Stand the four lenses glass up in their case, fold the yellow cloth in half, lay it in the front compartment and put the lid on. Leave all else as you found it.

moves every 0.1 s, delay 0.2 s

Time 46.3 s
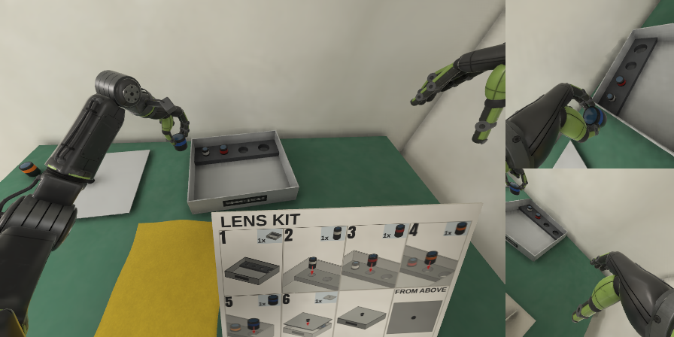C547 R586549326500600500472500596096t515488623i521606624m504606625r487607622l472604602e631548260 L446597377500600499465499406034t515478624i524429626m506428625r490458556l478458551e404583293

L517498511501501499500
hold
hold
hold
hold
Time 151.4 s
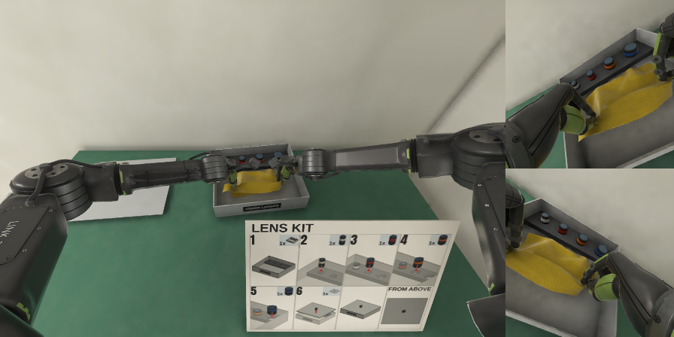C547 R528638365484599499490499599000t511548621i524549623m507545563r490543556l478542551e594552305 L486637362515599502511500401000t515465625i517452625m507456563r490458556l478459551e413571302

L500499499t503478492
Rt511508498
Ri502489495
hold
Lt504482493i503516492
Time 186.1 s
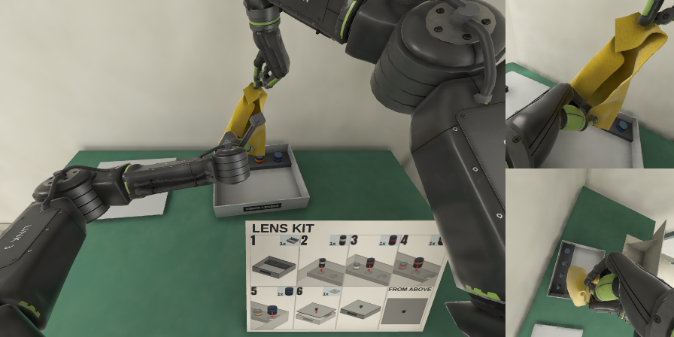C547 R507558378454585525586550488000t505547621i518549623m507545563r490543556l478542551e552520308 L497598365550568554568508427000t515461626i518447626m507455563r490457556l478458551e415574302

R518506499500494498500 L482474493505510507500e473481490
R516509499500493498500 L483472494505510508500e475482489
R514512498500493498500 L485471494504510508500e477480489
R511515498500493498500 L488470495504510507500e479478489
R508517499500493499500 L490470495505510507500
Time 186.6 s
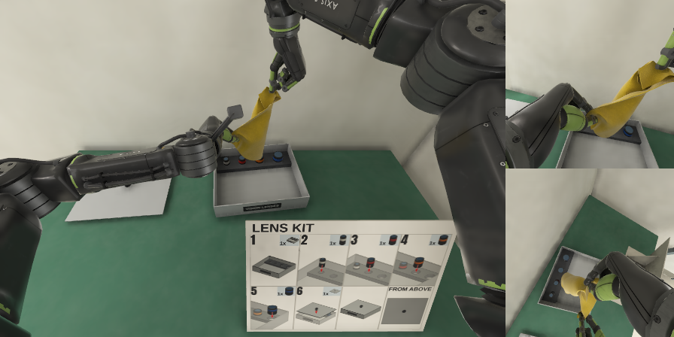C547 R517561378455587519589546499000t505547621i518549623m507545563r490543556l478542551e562521309 L487584362549570551552524418000t515461626i518447626m507455563r490457556l478458551e401563297

R506519498500494499500 L492469496505510507500
R504520498500494498500 L494470497504509507500
R501520498500494498500 L496472498504508506500
R500519498500495499500 L497474498504508505500
R500517498500496499500 L498477499503507505500
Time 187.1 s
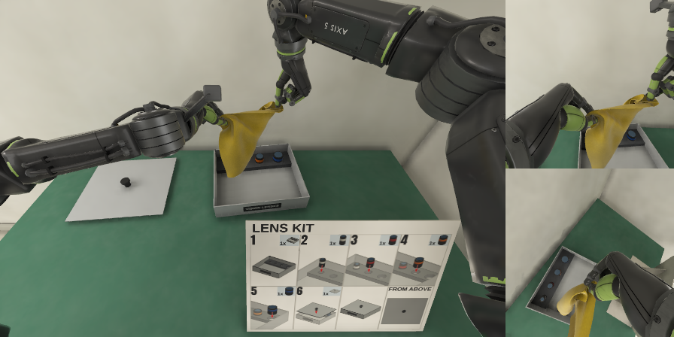C547 R520572377456589513590543510000t505547621i518550623m507545563r490543556l478542551e568525310 L482569360549573548532537413000t515462626i518447626m507455563r490457556l478458551e393554291

R500514498500497499500 L499481499502505504500
R500508498500498499500 L500488498e498492498
R500502499 Le499495499
hold
hold
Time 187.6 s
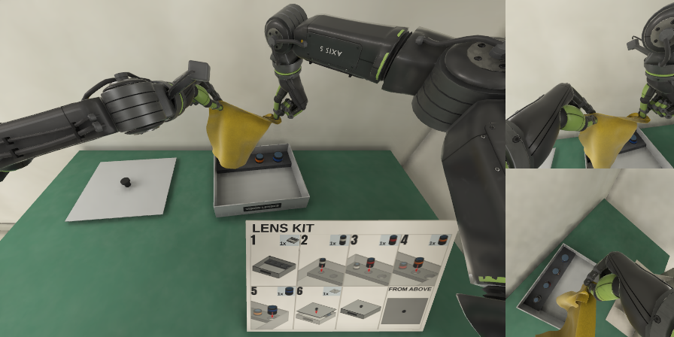C547 R519580377457590510590542515000t505547621i518549623m507545563r490543556l478542551e569528310 L481560360548574547521542412000t515462626i518447626m507455563r490457556l478458551e391549290

hold
L501499499
hold
hold
hold
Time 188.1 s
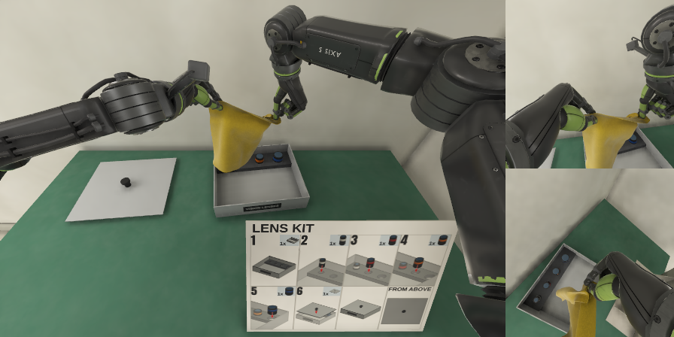C547 R519580377457590510590542515000t505547621i518549623m507545563r490543556l478542551e568528311 L481560360548574547522542412000t515462626i518447626m507455563r490457556l478458551e391549290

hold
hold
hold
hold
hold
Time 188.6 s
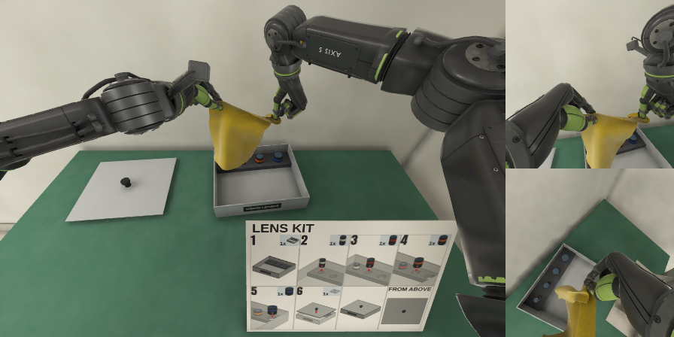C547 R519580377457590510590542515000t505547621i518549623m507545563r490543556l478542551e568528311 L481560360548574547522542412000t515462626i518447626m507455563r490457556l478458551e391549290

hold
hold
hold
hold
hold
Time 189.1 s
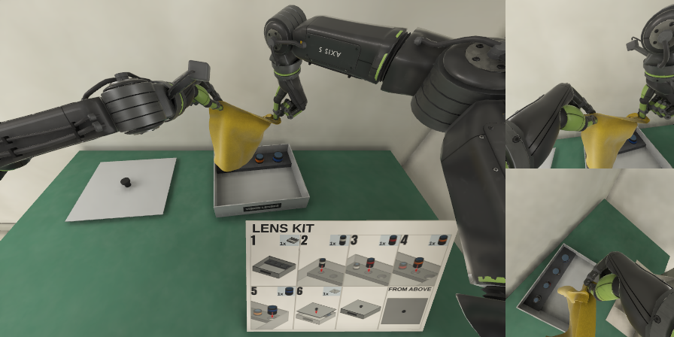C547 R519580377457590510590542515000t505547621i518549623m507545563r490543556l478542551e568528311 L481560360548574547522542412000t515462626i518447626m507455563r490457556l478458551e391549290

hold
hold
hold
hold
hold
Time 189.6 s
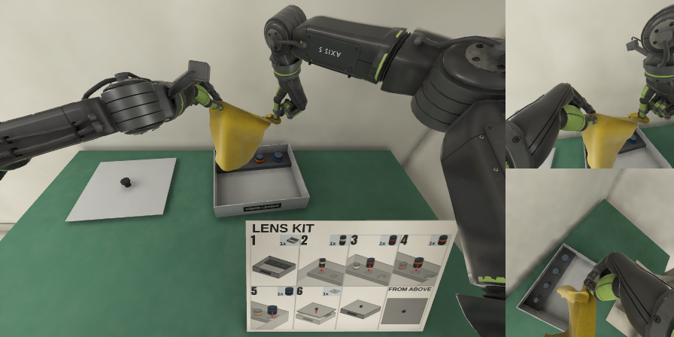C547 R519580377457590510590542515000t505547621i518549623m507545563r490543556l478542551e568528311 L481560360548574547522542412000t515462626i518447626m507455563r490457556l478458551e391549290

hold
hold
hold
hold
hold
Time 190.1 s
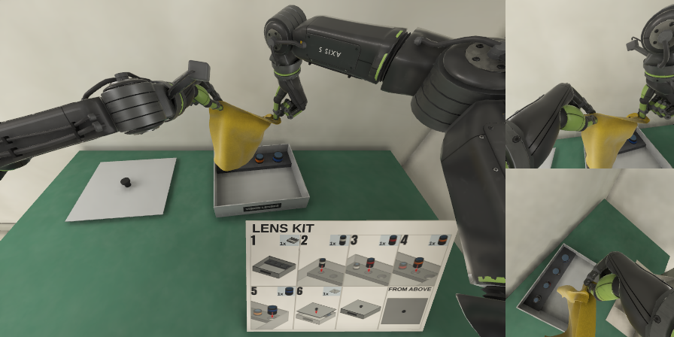C547 R519580377457590510590542515000t505547621i518549623m507545563r490543556l478542551e568528311 L481560360548574547522542412000t515462626i518447626m507455563r490457556l478458551e391549290

hold
hold
hold
hold
hold
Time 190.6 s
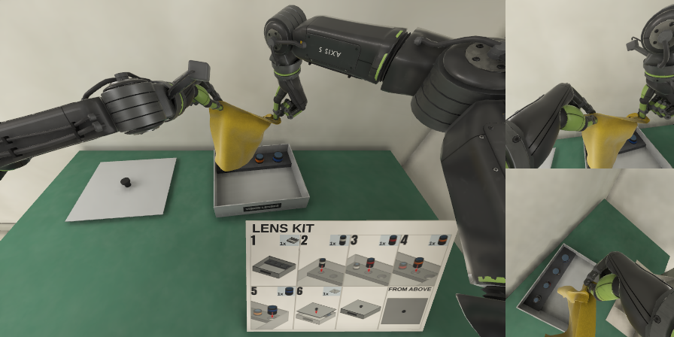C547 R519580377457590510590542515000t505547621i518549623m507545563r490543556l478542551e568528311 L481560360548574547522542412000t515462626i518447626m507455563r490457556l478458551e391549290

R501498499t511506498i501494497m500499501r500500501
R501496499t510492502i499507501m500499505r500499502l500500503
R501492498t509477503i497521502m500498508r500498506l501498506
R501491498501499500500t509474503i496525502m499500506r500498509l501498507
R502496497502497501500t506478501i497521501m499500504
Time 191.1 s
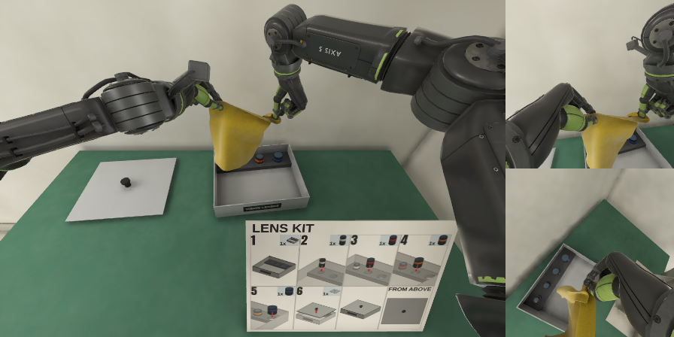C547 R519579377457590510590541515000t506543621i518551623m507544566r490542557l478541553e568527310 L481560360548574547522542412000t515461626i518447626m507455563r490457556l478458551e391549289

R504502496504494501500t501490500i499509500m500500502l500499503
R507507495507490501500t500497500m500500502
R508510494509487501500i500499500m500500502
R509511493509486502500m500500503
R509511492510486502500m500500502
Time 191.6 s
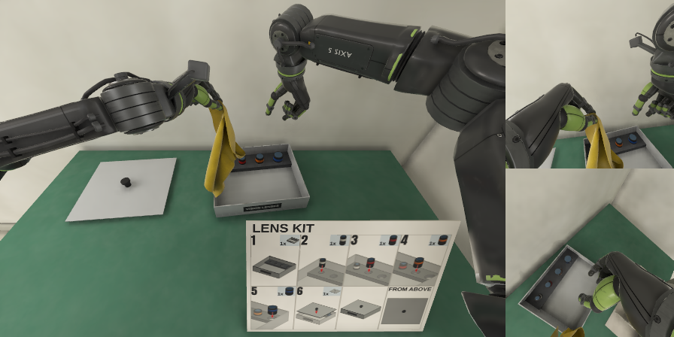C547 R521580376454588512587541529026t515519624i515575625m506544572r490540566l479539559e578528308 L481560360548574547522542412000t515461626i518447626m507455563r490457556l478458551e392549289

R508511492510486501500
R508512493510485501500
R508512493510485502500
R508512493510485502500
R508511493510485502500
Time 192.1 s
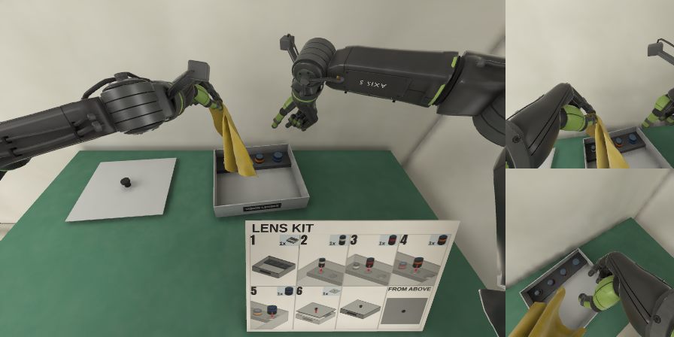C547 R525587372448584514573535559025t515519624i515574625m506544574r490540566l479539559e594533303 L481560360548574547522542412000t515461626i518447626m507455563r490457556l478458551e391549290

R508512493509486502500
R508512493510486501500
R508512493510485501500
R508512493510485502500
R508511494510486502500
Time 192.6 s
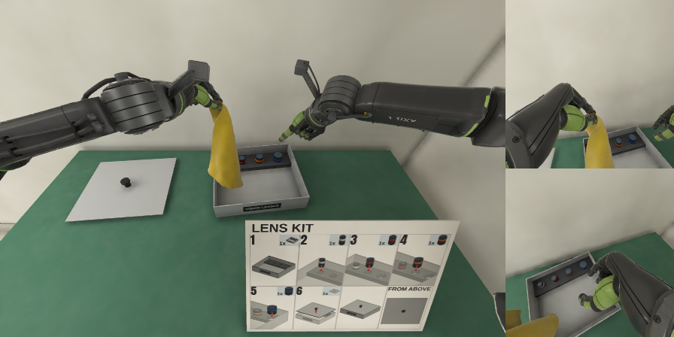C547 R528594369442580514552524582025t515519624i515574625m506544574r490540566l479539559e606540296 L481560360548574547521542412000t514461626i518447626m507455563r490457556l478458551e391549290

R507511494510486502500
R507512493510485502500e515510486
R507511493509486501500
R506509494508488501500
R505507496507491501500
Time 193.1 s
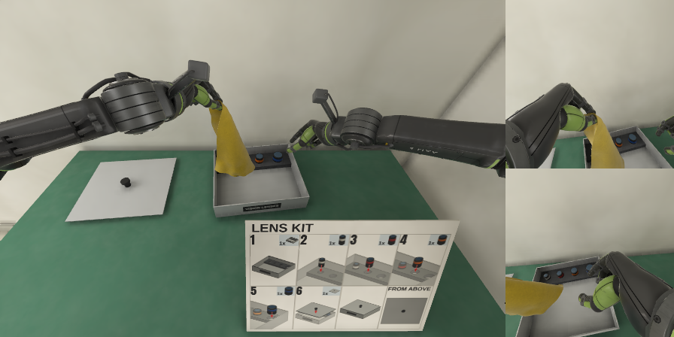C547 R532600366436576511528510595025t515519624i515574625m506544574r490540566l479539559e614546290 L481560360548574547522542412000t514461626i518447626m507455563r490457556l478458551e391549290

R504505497505493501500
hold
R500500498501499500500
hold
hold
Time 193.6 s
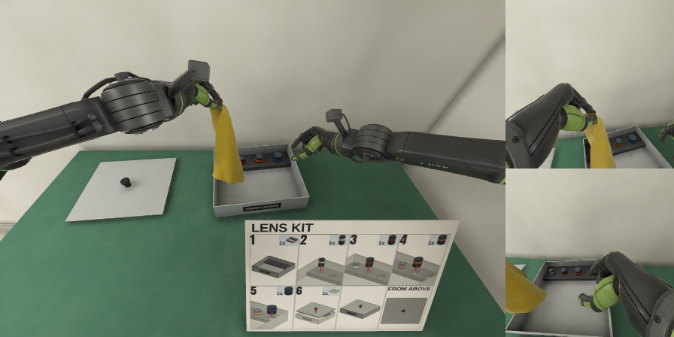C547 R534604364433574508512500599025t515519624i515574625m506544574r490540566l479539559e617549286 L481560360548574547522542412000t514461626i518447626m507455563r490457556l478458551e391549290

hold
hold
R499499499
R498499499
hold
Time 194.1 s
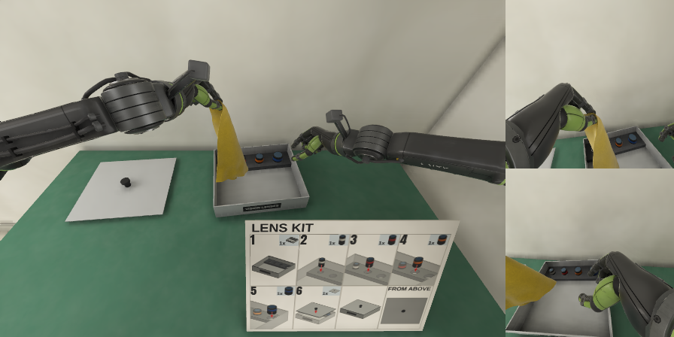C547 R534604364434574508512500599025t515519624i515574625m506544574r490540566l479539559e618549286 L481560360548574547522542412000t514461626i518447626m507455563r490457556l478458551e391549290

hold
hold
hold
hold
hold
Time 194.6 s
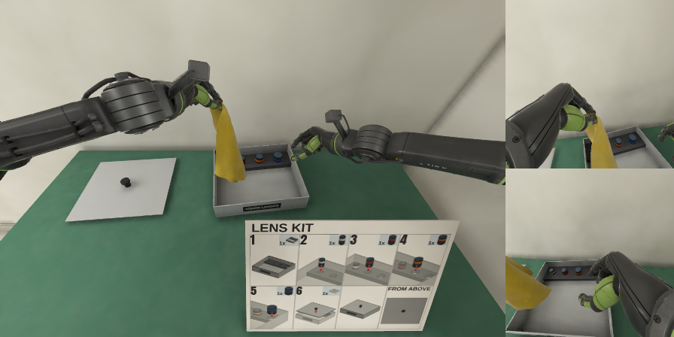C547 R534604364434574508512500599025t515519624i515574625m506544574r490540566l479539559e617549286 L481560360548574547522542412000t514461626i518447626m507455563r490457556l478458551e391549290

hold
hold
hold
hold
hold
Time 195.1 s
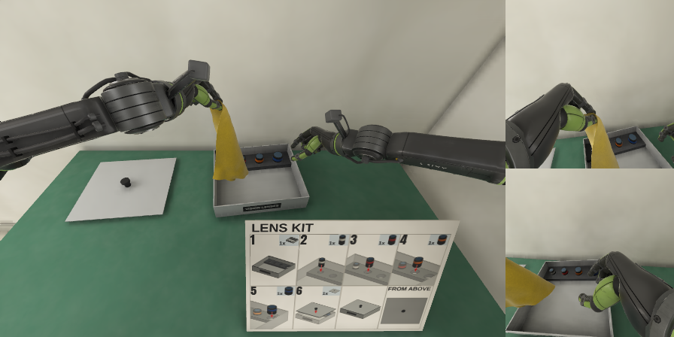C547 R534604364434574508512500599025t515519624i515574625m506544574r490540566l479539559e617549286 L481560360548574547522542412000t514461626i518447626m507455563r490457556l478458551e391549290

hold
hold
hold
hold
hold
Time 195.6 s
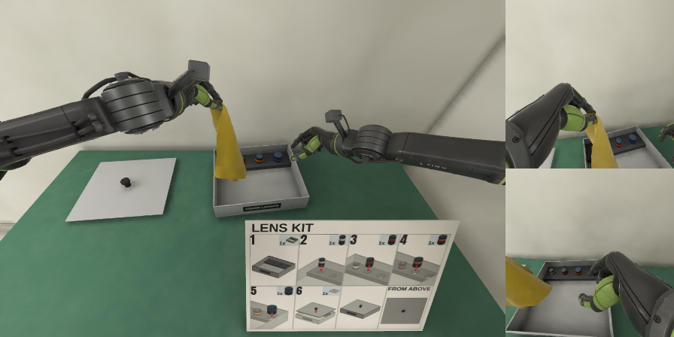C547 R534604364434574508512500599025t515519624i515574625m506544574r490540566l479539559e617549286 L481560360548574547522542412000t514461626i518447626m507455563r490457556l478458551e391549290

hold
hold
hold
hold
hold
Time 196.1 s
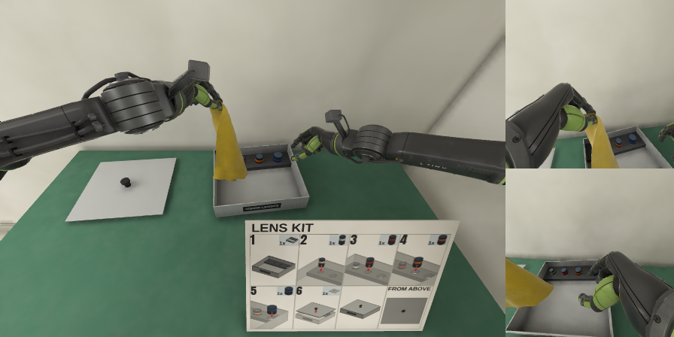C547 R534604364434574508512500599025t515519624i515574625m506544574r490540566l479539559e617549286 L481560360548574547522542412000t514461626i518447626m507455563r490457556l478458551e391549290

hold
hold
hold
hold
hold
